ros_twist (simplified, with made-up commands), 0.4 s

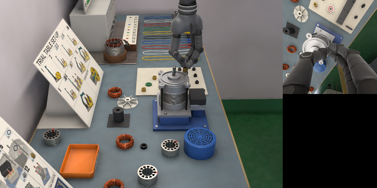R 642 -243 203, 0 0 -100, -70 -71 0, 0, tips 0 -7 176, 15 6 178, -15 6 178. Base. Camera 383 782 727, 33 -78 -53, -93 -37 -3

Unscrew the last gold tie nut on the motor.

twist: {linear: {x: 0.002, y: -0.004, z: 0.000}, angular: {x: -0.03, y: 0.01, z: -1.80}}
gripper: {position: 0.000}
thumb: {thumb_x: 0.000, thumb_y: 0.003, thumb_z: -0.001}
index: {index_x: 0.000, index_y: 0.000, index_z: 0.000}
middle: {middle_x: 0.000, middle_y: 0.000, middle_z: 0.000}
cmd_vel: {linear: {x: 0.000, y: 0.000}, angular: {z: 0.000}}
